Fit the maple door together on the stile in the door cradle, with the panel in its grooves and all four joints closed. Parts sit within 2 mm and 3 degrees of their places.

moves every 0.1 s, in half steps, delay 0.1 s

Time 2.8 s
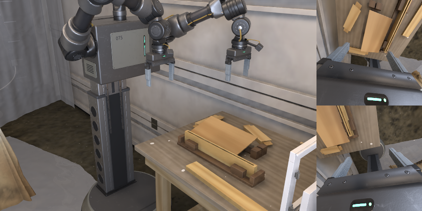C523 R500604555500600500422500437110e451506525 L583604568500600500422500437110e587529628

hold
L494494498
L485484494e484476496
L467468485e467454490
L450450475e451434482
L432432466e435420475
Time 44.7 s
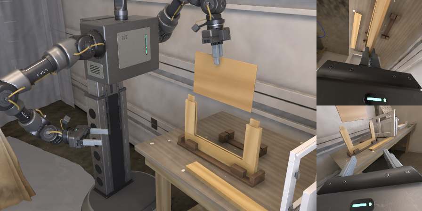C523 R444649522599500489489500401079e357594505 L556579534511598483577502564006e539506612

hold
hold
L500498500
hold
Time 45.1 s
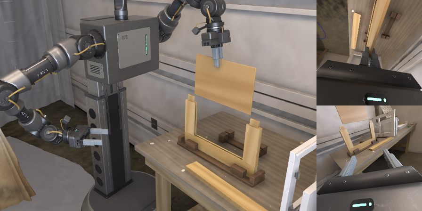C523 R444649522599500489489500401079e357594505 L556581534512598482578502562006e540506612

hold
L500504500
L501512498
L501524498
L499532497501500498500
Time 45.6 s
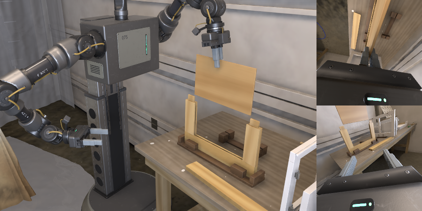C523 R444649522599500489489500401079e357594505 L556582534512598482578502562006e540507612

L496534499
L496528499501500498500
L496518499
hold
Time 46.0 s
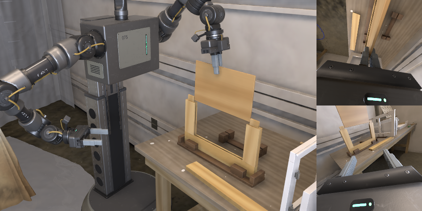C523 R444649522599500489489500401079e357594505 L556588533513598483578501562006e542509610

hold
hold
L501498503
L501500503
L501504503
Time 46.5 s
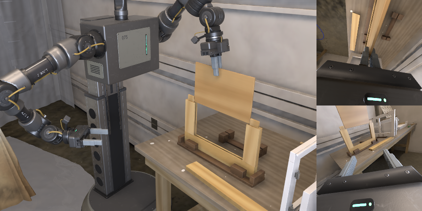C523 R444649522599500489489500401079e357594505 L556590533513598483578500562006e542510610

L499508502
L500510500
L500510500
L502512501501500498500
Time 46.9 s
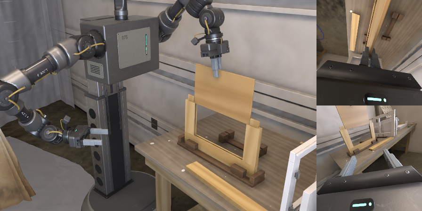C523 R444649522599500489489500401079e357594505 L556591533513598483578501562006e543510610

L499512502
L499508502
hold
hold
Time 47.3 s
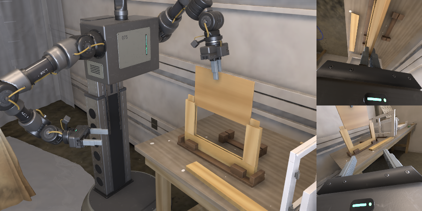C523 R444649522599500489489500401079e357594505 L556593533513598483578500562006e543511609

L499508502
L499522502
L500540500
L500554500
L499572502e535548486
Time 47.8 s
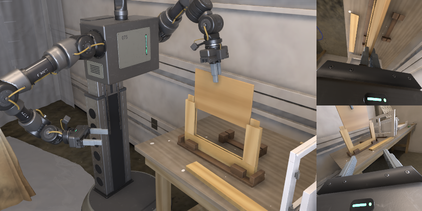C523 R444649522599500489489500401079e357594505 L556597533514598483578500562006e544513608

L499584502e538554484
L499590502e530556482
L502588501e520550480
L499578502e520552482
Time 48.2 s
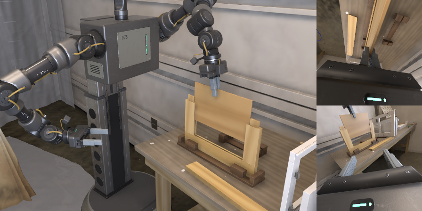C523 R444649522599500489489500401079e357594505 L556613533514598483578500562006e550523605

L500566500500500500500e523554485
L499550502
L502532501
L499514502
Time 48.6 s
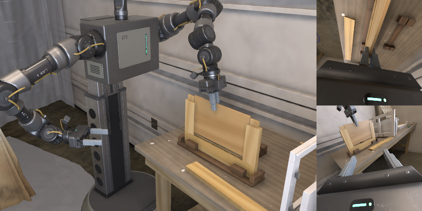C523 R444649522599500489489500401079e357594505 L556627533513598483579500562006e555533602

L499504502
hold
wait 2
L500504500
L500508500
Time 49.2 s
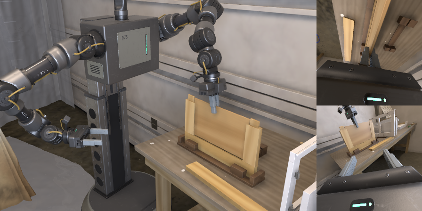C523 R444649522599500489489500401079e357594505 L556629534513598483579500562006e555534602

L499512502
L499510502
L499512502
L500510500
